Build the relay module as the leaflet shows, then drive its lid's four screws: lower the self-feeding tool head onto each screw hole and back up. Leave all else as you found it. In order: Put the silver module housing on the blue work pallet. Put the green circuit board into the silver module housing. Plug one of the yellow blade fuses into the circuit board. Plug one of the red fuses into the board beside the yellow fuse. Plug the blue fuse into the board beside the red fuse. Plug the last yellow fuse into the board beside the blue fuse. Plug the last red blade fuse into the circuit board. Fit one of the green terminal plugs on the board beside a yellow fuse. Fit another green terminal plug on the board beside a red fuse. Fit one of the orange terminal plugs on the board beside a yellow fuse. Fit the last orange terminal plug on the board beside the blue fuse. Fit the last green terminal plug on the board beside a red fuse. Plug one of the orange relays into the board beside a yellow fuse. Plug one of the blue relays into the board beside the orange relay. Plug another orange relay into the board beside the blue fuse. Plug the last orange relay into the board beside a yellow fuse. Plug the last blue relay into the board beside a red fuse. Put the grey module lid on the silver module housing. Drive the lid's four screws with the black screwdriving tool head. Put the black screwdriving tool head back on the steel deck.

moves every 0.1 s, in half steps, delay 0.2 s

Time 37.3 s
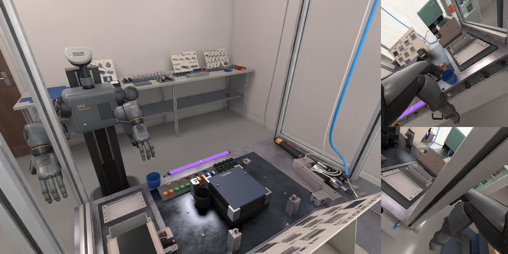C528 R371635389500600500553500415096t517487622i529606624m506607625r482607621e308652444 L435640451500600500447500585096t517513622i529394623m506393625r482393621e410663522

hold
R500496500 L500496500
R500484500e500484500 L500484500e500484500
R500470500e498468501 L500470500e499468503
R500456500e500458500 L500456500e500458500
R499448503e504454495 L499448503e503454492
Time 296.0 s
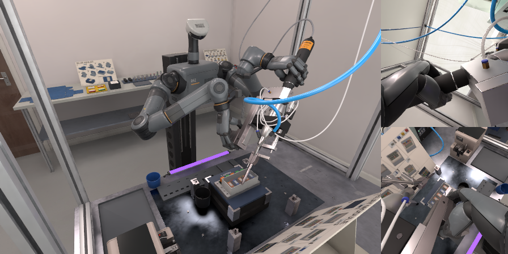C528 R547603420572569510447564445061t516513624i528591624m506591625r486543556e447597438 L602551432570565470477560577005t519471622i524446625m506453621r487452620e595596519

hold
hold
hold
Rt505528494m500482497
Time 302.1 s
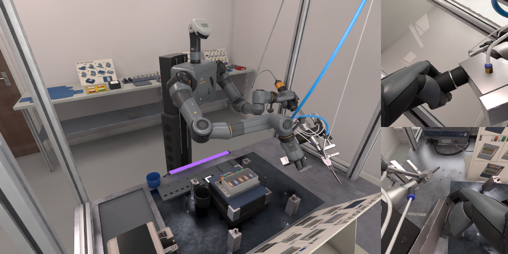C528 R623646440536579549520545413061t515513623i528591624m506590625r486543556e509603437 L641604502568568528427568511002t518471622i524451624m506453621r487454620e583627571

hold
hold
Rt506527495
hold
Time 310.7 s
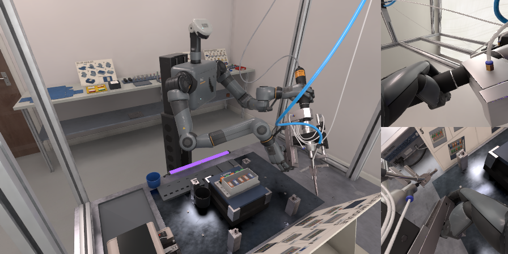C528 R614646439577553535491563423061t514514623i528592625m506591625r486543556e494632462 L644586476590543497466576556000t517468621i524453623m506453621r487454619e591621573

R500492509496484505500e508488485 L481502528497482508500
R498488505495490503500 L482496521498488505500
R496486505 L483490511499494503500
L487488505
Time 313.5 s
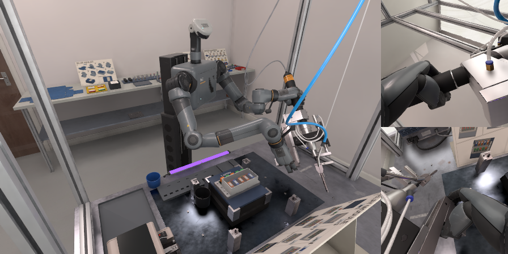C528 R618649441556564552507559420061t514514623i528592625m506591625r486543556e500626454 L642594489582554520442573538000t517468621i524453623m506453621r487454619e585625570

R513486491482474516500 L488530533485474519500
R515488490480474517500 L486536534485474519500
R518490491479476516500 L485540532482474518500e477512491
R521492489478476514500 L486546530480474517500
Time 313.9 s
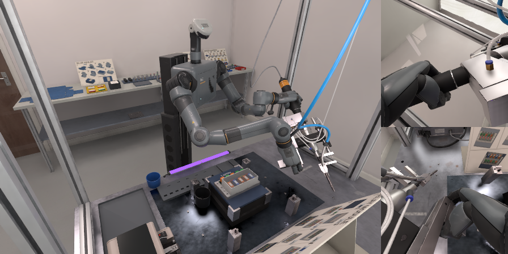C528 R621650438537575555516553417061t514514623i528592625m506591625r486543556e508619450 L642604496570566528428567520000t517468621i524453623m506453621r487454619e580627567

R521496484476476515500 L487554527478476518500
R520498483473480514500 L486562521475478517500
R521500480470482511500 L486570516473480514500
R520502478467482510500 L485576510472482512500
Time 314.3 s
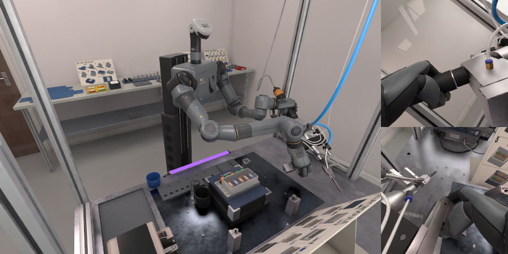C528 R626653435516586548526544414061t514513624i528591625m506591625r486543556e519611449 L641618502554579529418558496000t516468621i524453623m506453621r487454619e574631566

R521502475467484510500 L484578504470484511500
R522502477466486509500 L484582499469484510500t504477493r500501500e466514509
R521500480465486507500 L485582497469486510500
R518502484467488506500 L487574496472488508500
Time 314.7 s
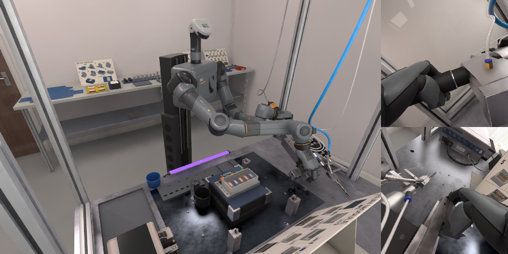C528 R631658428502595531534528410061t514513624i528591625m506591625r486543556e529604452 L639639503543589519415546474000t516467621i524453623m506453621r487453619e565635567

R517502489471490506500 L487562496476490506500e487506509
R509502495478494505500 L487552498479492504500e510502519
R502502499481496503500 L489542501484496504500e520500526
R499504503485498501500 L489526501488498502500e517500520
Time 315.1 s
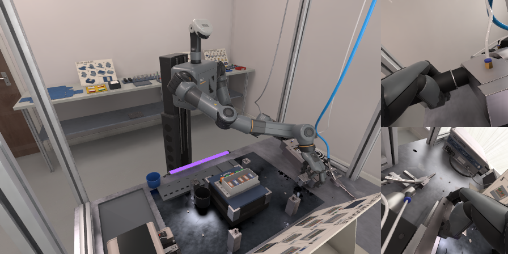C528 R636662424493599511541513410061t515513624i528591625m506590625r486543556e538599460 L638658501535594505415534459000t516468621i524452623m506453621r487453620e560637569

R496504502488500499500 L489512501492498502500e511498512
R495502503 L491496500
hold
R494500501 L496484500
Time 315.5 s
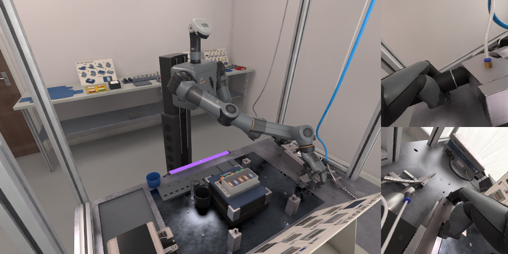C528 R637664424492600503542506410061t515512624i528590625m506589625r486543556e542598465 L637667501533594498415528455000t516468621i524452623m506453621r487453620e564637573

hold
hold
hold
R494500501
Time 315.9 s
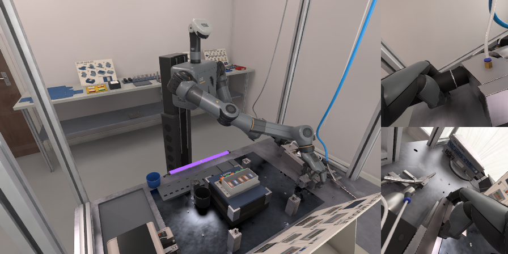C528 R637664424492600503542506409061t515512624i528590625m506589625r486543556e542598465 L637667501533594498415528455000t516467621i524452623m506453621r487453620e564637574

hold
hold
hold
R494498501
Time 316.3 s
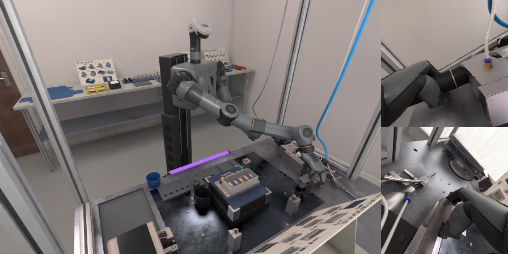C528 R636664424492600503542506409061t515512624i528590625m506589625r486543556e542598465 L637667501533594498415529455000t516468621i524452623m506453621r487453620e564637574

hold
hold
hold
hold
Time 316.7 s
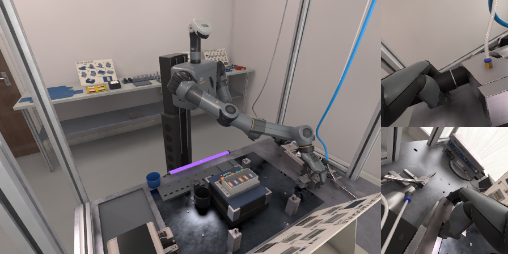C528 R636664424492600502542506409061t515512624i528590625m506589625r486543556e541598465 L637667501533594498415529455000t516468621i524452623m506453621r487453620e564637574

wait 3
R496490502498500501500
hold
hold
L493484499
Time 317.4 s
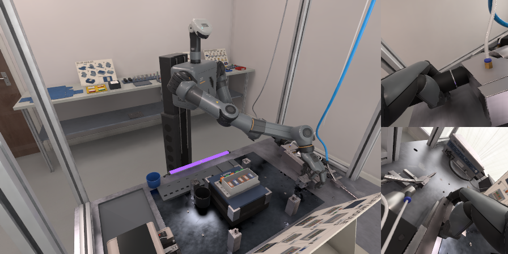C528 R636664424492600502542506409061t515512624i528590625m506589625r486543556e542598465 L638667501533594498415529455000t516468621i524452623m506453621r487453620e564637574

R495488503498500501500
hold
R496488502
hold
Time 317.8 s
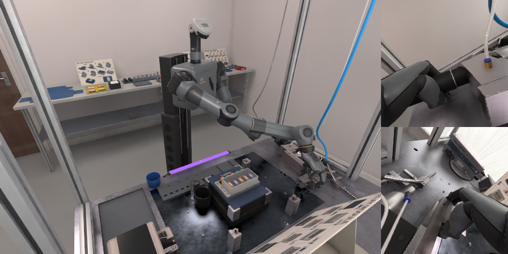C528 R636664424491600502542506409061t515512624i528590625m506589625r486543556e542598465 L637667501533594498415529455000t516468621i524452623m506453621r487453620e564637574

R496496502501500497500t502521497i499489500m500488498
Rt500506500i500497500m500496500
R496494502499500498500t500499500i500501500m500501500
Rt500499500i500501500m500501500
Rt500499500i500502500m500502500
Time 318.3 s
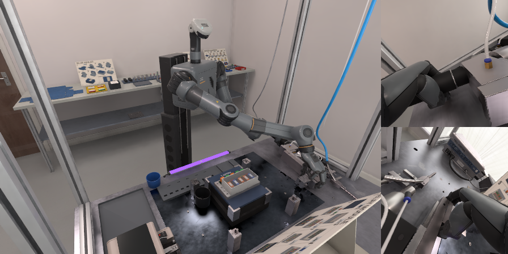C528 R636664423491600503542507410062t515512624i528591624m506590625r486543556e542598465 L637667501533594498415529455000t516468621i524452623m506453621r487453620e564637574

R496496502t500498500i500502500m500502500
Rt501492500i501506501m500506500r500499502
Rt501485500i501507501m500511500r500498506
Ri501509499m500510499r500497506
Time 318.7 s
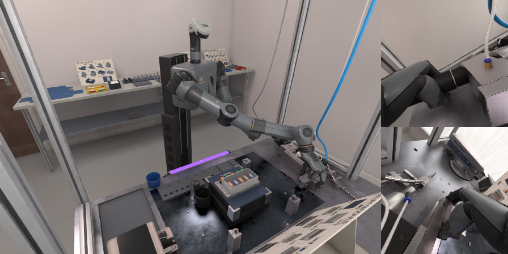C528 R636664424492600503542506410068t515509624i528594625m506593625r486543556e542598465 L637667501533594498415529455000t516468621i524452623m506453621r487453620e564637574

Rt501492499m500504499r500498507
Ri500501500m500498499r500499506
R496500502499500498500t501503501i500499500m500499500r500500504
R496502500t501511502i500496501m500496500r500501499
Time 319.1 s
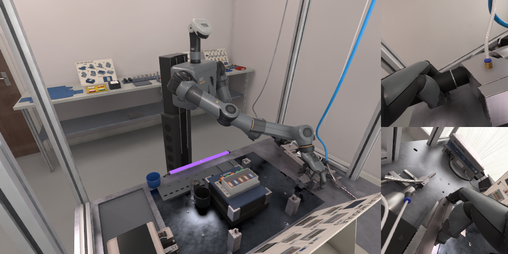C528 R636664423492600503542506409091t516495624i529603625m506602625r487540564e542598465 L637667501533594498415529455000t516468621i524452623m506453621r487453620e564637574

R495498498499502498500t501518503i500492502m500493501r500500497
R496490500t501514501r500500497
R496478502r500500497
R493464499t501500499i500498500m500499500r500500497
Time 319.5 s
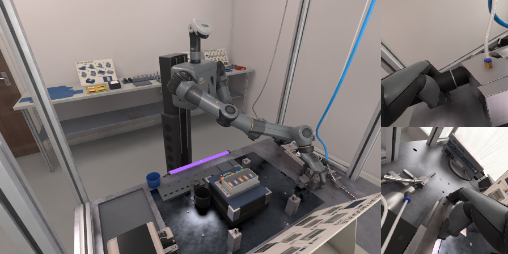C528 R636664423493600502542505409071t516509626i528598626m506595625r487540564e541598464 L637667501533594498415529455000t516468621i524452623m506453621r487453620e564637574

R482446491t500497499i500499500m500501500r500500497
R464438483t500491499i500500499m500502499r500500497
R440440468t500485498i500503498m500505499r500500506
R422450455i500503499r500500506 L496486497
